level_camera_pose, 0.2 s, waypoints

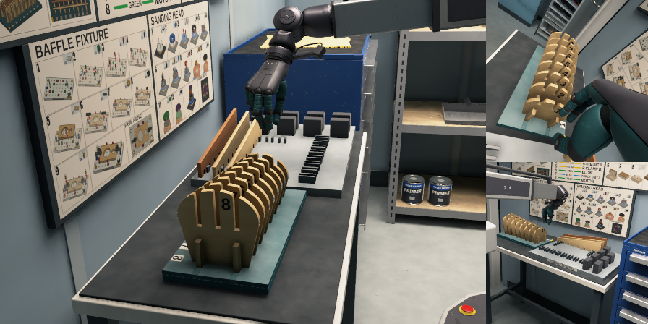R 51 340 1129, -1 100 0, -56 0 -83, 26, tips 15 27 122, 24 68 123, 6 68 123, -9 31 78, -18 32 70. Base. Camera 518, -1 36 93, 100 4 0
R513585532499600500444500417026t500500500i500500500m500500500r500500500l500500500 B500500500

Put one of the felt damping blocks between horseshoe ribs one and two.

R513583540500600500433500425031t500498500i500502500m500502500r500500498
